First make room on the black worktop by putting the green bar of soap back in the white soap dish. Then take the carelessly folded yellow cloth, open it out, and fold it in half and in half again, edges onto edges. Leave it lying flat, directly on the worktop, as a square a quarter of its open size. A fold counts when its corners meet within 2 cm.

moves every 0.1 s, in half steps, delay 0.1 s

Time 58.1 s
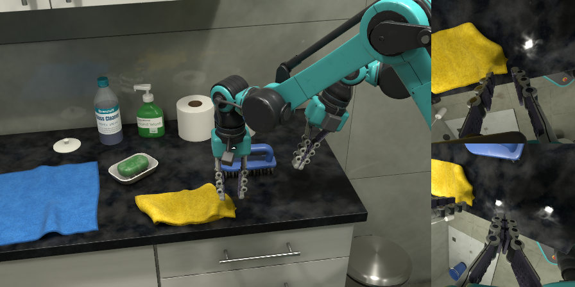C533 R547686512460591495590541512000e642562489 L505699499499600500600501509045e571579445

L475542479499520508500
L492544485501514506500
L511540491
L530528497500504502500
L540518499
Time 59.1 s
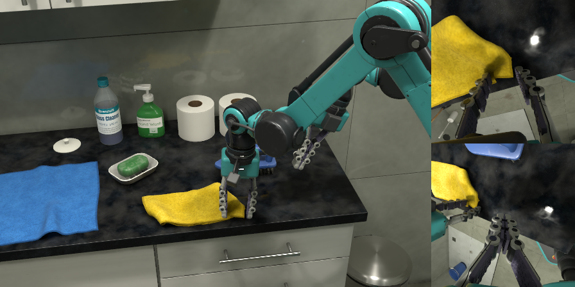C533 R546686512460591495590541512000e642562489 L509710496494600500600506500047e570581447

hold
hold
hold
L502492500
L504478500500502498495
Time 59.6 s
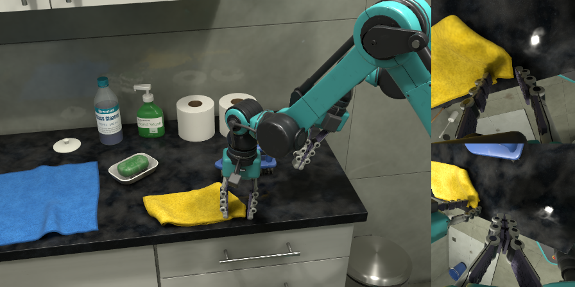C533 R546686512460591495590541512000e642562489 L509710496494600500600506500047e570581447

L508460499500512498500
L512448497500524500490
L515448494500536500500
L517460494500542502500
L514474496500534502500
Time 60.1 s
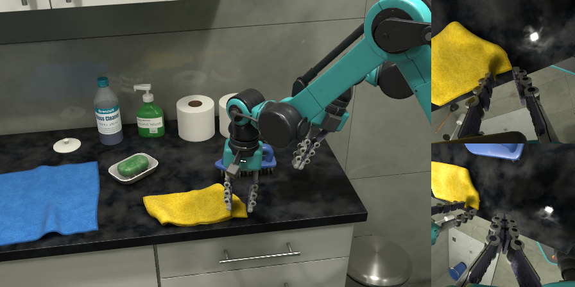C533 R547686512460591495590541512000e643562489 L511703496495600501599505484036e574576444

hold
hold
hold
hold
hold
L504508500502492500500
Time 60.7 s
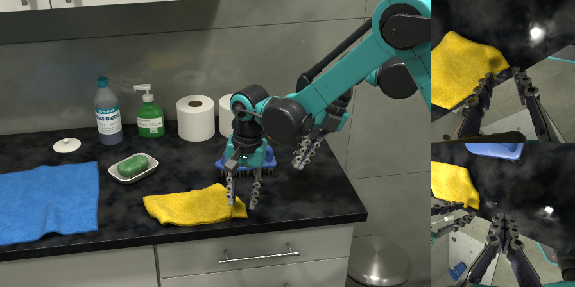C533 R546686512460591495590541512000e642562489 L512701496494600501597506475036e575575443

L504520500502486500500
L506536501502480500500
L506546501500478500500
L506546503500482500500
L504536502
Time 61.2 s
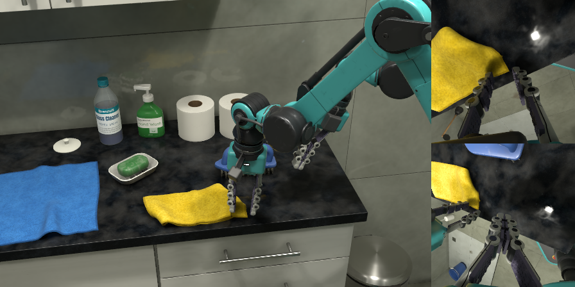C533 R546686512460591495590541512000e642562489 L513708496494600501599506486036e572578446

L504522500
hold
hold
hold
hold
L496506500500500500488
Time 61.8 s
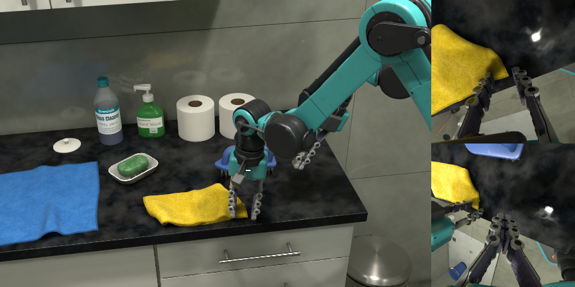C533 R547686512460591495590541512000e642562489 L513710496493600501599507488037e572579447

L490506501500500502475
L486506502501500506500
L486506502501500508490
L486506502501500510494
L486506502501500510495
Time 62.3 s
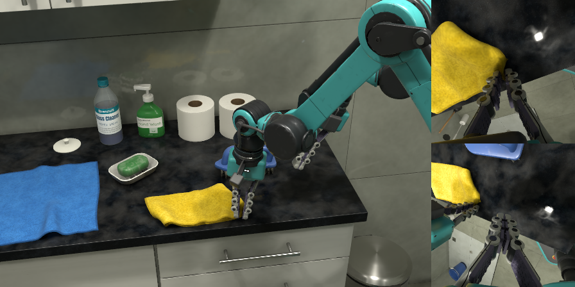C533 R547686512460591495590541512000e642562489 L511710497489599502599511489004e571580447

hold
hold
L496506500500500502500
hold
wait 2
L494496499504502496500
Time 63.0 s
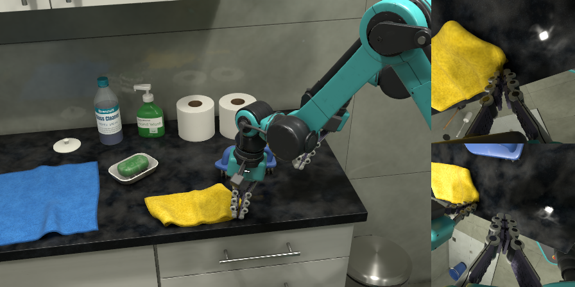C533 R547686512459591495590541512000e642562489 L510710497486599502598514489003e572579447

L490484499509506489500
L480464502516516478500
L473444507523528471500
L462432516527544471500
L451432526529558475500
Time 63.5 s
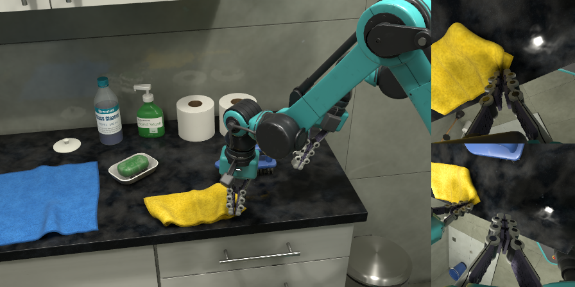C533 R546686512460591495590541512000e642562489 L506706498498599511598504481003e569578442

L438446535530568478500
L432464542528576483500
L429484544526578483500
L433500546524574483500
L446506536521562486500
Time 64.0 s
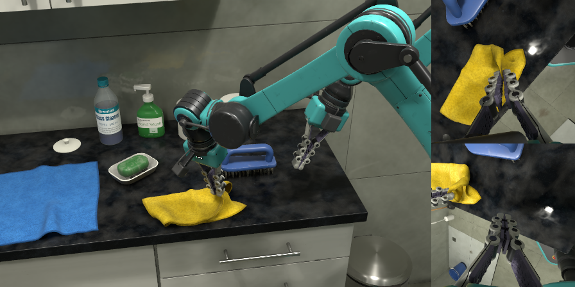C533 R546686512460591495590541512000e643562489 L494698504521595524579498439003e557589443

L461508527515546490500
L479504514509528495500
hold
hold
L502498502
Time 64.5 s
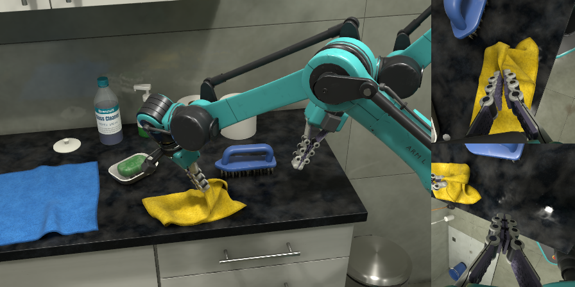C533 R546686512460591495590541512000e643562489 L487699509533591525561500421003e550598445

hold
hold
hold
R490502497504494496510
R471510495507486491520
R441522493512470483500
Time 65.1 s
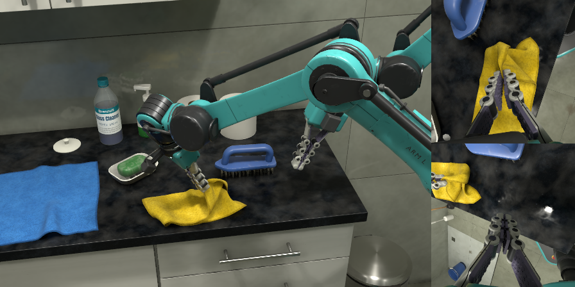C533 R545687512461592495591539515016e641563489 L487700509532591525561500421003e550598445

R414534490515456476519
R390542486518444468500
R377548484518436464508
R375548482516434462500
R383544483512436464500
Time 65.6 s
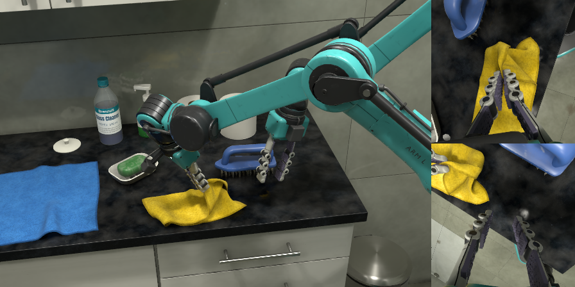C533 R525695509482598496585517550040e618575492 L487700509532591525561500421003e550598445

R406536487509448471500
R432526490506462479500
R461514494503476490500
R484504498502488496500
hold
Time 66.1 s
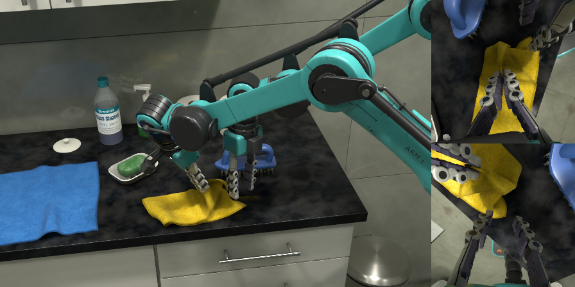C533 R511701507498600498571503571040e603588492 L487700509532591525561500421003e550598445

hold
hold
R502510500
R502522500
R500538500
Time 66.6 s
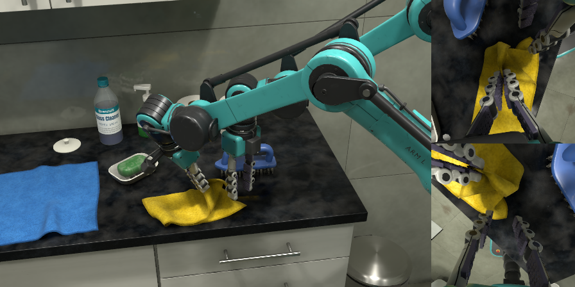C533 R511702507498600498570503571040e602589492 L487700509532591525561500421003e550598445

R500548500
R500544500
R502536500
R504520500500500502500
R504508500
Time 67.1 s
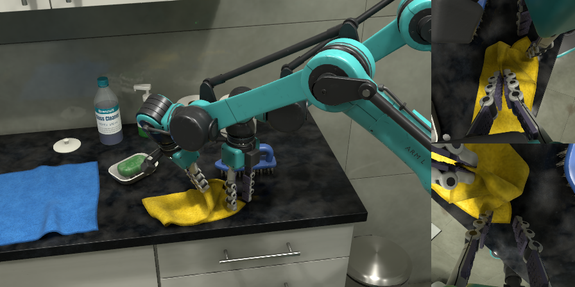C533 R510710507498600498570503571040e599593492 L487700509532591525561500421003e550598445

hold
hold
hold
R498502496500500498486
R493502493500500500474
R488502487
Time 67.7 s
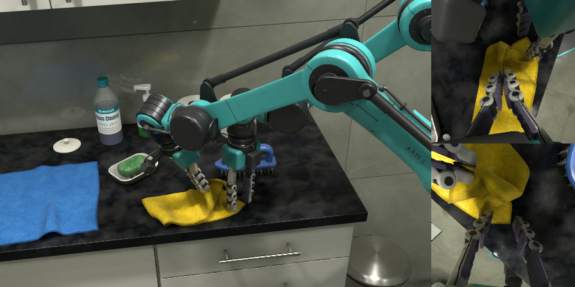C533 R510710507497600498570504571040e599593492 L487700509532591525561500421003e550598445

R486502485500500500460
R488504487
R491504489
hold
hold
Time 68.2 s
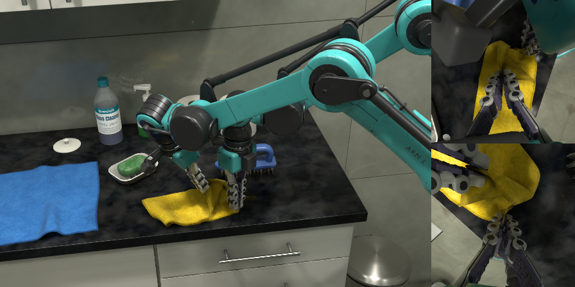C533 R508711504497600498570504571003e598595491 L487700509532591525561500421003e550598445

hold
hold
R504490498500494500500 L498488498
R507472495500486500500 L492478497
R517442492502474500500 L483460492
R525410489504462500500 L477444489
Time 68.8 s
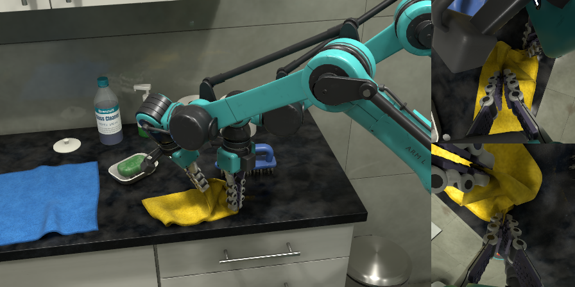C533 R508709504497600497567504574003e599593491 L486698509533591525561500421003e550598445

R533388486504454498500 L472432485
R535378486504448498500 L468424482500498502500
R535378486504442498500 L465422474498498502500
R533380488504438498500 L464418466496498504500
R531388490502432500500 L468414449493498509500
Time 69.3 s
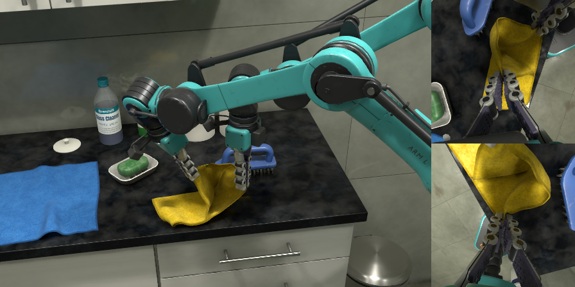C533 R513689501499600499541501591003e610580488 L480686505532591525561500421003e550596442

R529394493502428500500 L470412435489498513500
R529402493500424500500 L471408421488498517500
R527406493500422500500 L472408415486498520500
R524410495500422500500 L475408408484498520500
R518414496500424500500 L479412406484498522500
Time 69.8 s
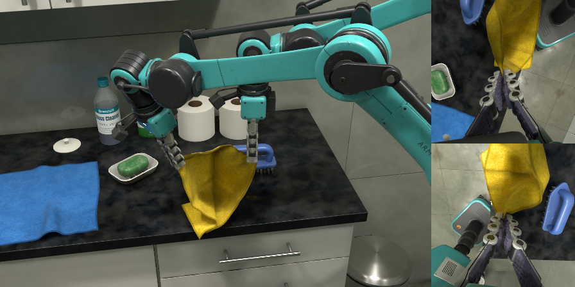C533 R518669500499600500493500600003e620573486 L474669492523596519563500422003e556586435

R508420497500426500500 L493418400482498522500
R498428498500430500500 L502426395481500524500
R488436497500436500500 L514434392481498524500
R484442498500442500500 L518440395481500524500
R484454500500452502500 L518452411484500520500
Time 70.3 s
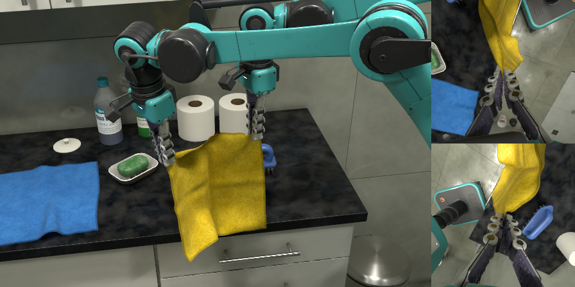C533 R518655499500600500448500586003e623571486 L473655472508599507564500423003e568574427

R488464499500464502500 L517464434488500515500
R494478501500478502500 L512478460491500509500
hold
hold
hold
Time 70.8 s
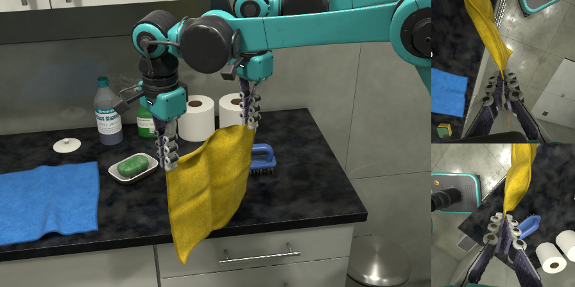C533 R516650499499600500433500574003e622571485 L475649461500600500564500423003e574569424

hold
hold
hold
hold
R504496502 L504494502
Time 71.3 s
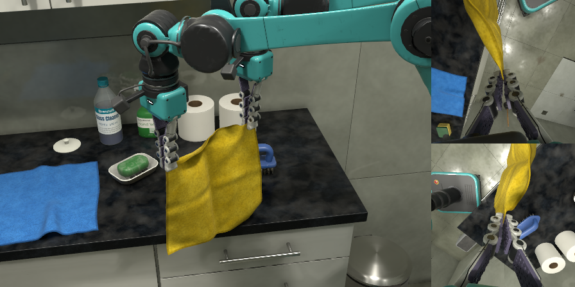C533 R516650499499600500433500574003e622571485 L475649461500600500564500423003e574569424

hold
hold
L504496502
R504498502
hold
